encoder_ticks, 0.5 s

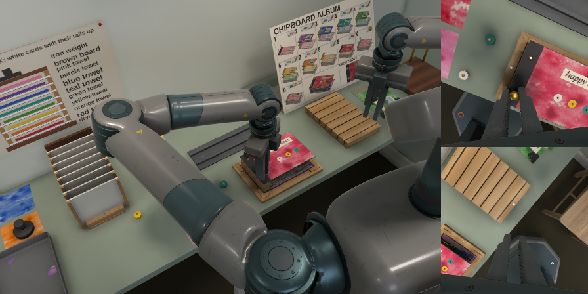R joints 95 53 -85 124 -82 95 -60, 492 -252 166, -1 1 -100, -74 -67 0, 16. L joints 97 29 -103 122 -90 79 -45, 481 86 75, 0 0 -100, 68 -73 0, 17. Torso joints 624. Camera -182 380 966, 66 -18 -73, -33 -94 -7
3132,2648,1080,3459,1116,3134,1364,16,3151,2377,881,3437,1027,2946,1538,17,624

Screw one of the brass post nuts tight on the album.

3130,2648,1079,3460,1113,3133,1365,16,3150,2379,879,3437,1023,2942,735,9,626
